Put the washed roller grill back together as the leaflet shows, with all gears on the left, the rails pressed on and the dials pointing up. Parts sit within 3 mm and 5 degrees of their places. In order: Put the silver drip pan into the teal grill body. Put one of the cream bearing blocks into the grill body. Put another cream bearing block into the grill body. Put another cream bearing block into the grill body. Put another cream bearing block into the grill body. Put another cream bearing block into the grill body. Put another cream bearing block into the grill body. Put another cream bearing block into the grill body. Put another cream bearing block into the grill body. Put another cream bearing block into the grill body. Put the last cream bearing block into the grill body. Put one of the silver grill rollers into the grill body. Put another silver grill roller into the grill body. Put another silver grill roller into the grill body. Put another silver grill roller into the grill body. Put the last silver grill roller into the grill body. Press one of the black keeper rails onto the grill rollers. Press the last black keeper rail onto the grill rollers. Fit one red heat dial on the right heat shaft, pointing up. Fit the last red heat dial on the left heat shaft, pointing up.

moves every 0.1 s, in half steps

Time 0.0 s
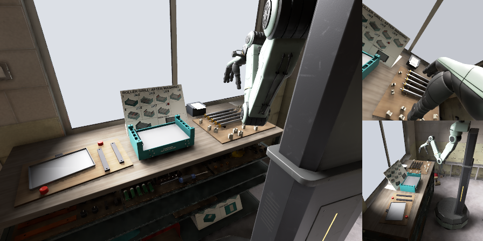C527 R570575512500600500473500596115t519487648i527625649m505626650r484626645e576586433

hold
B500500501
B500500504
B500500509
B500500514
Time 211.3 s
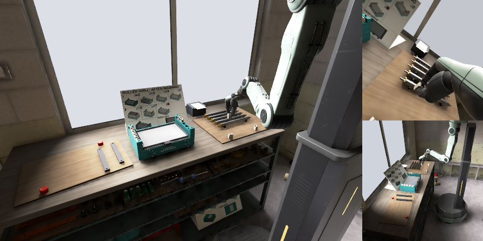C527 R575631529501600500463500593000t519545648i522568649m508554576r487552567e591581416

R453496486499468502500
R450492487499468502500
R450492487499468502500
R447494487499468502500
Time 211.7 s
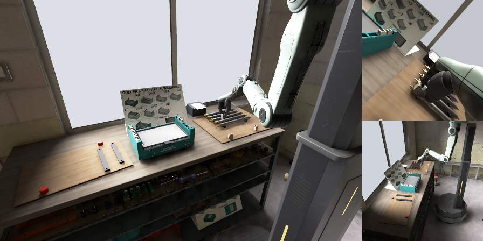C527 R564630526501600500441500581000t519545648i522568649m508554576r487552567e590581418

R445496486499468502500
R445496486500468500500
R448494485500468500500
R448492483499468502500
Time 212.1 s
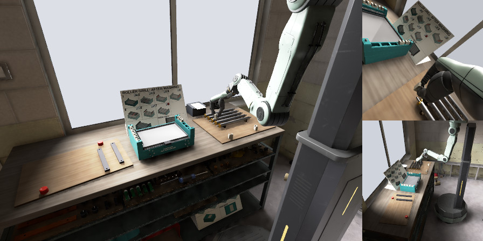C527 R551628522501600501423501564000t519545648i522568649m508554576r487552567e589580421

R449492484499468502500
R451492485499468502500
R451490485499468502500
R448492485499468502500
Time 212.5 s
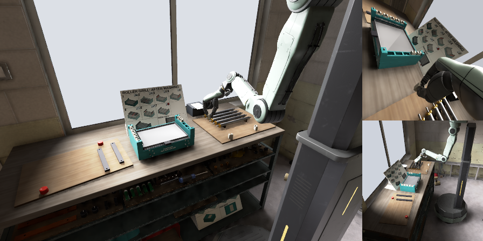C527 R540626518501600500409501542000t519545648i522568649m508554576r487552567e587579425

R445494486499468502500
R445492486500468500500
R447492484500468500500
R445492486499468502500
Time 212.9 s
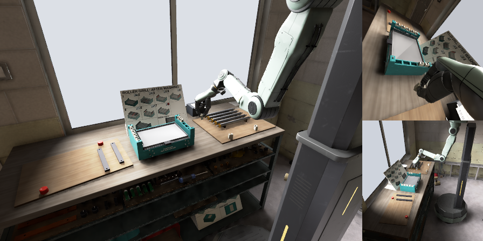C527 R528625514501600501402501518000t519545648i522568649m508554576r487552567e583578431

R447492484499468502500
R447490487499470502500
R445492486499470502500
R447494484500468500500
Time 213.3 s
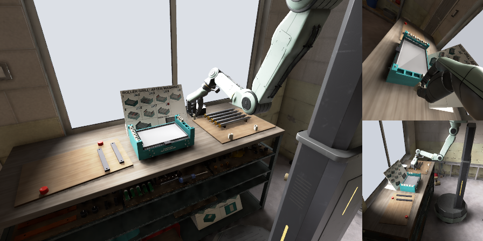C527 R515623510501600501400501493000t519545648i522568649m508554576r487552567e578575438

R449496484500468500500
R448498483499470502500
R451502485499472502500
R461506488500478500500
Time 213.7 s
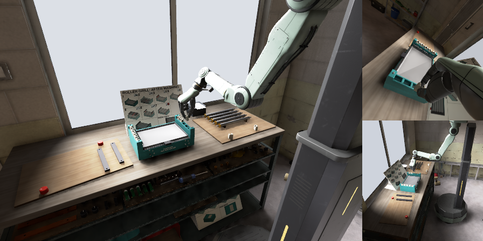C527 R504623507501600500404501471000t519545648i522568649m508554576r487552567e571571444

R475510493500486500500
R488512496
R496508499
R500504500
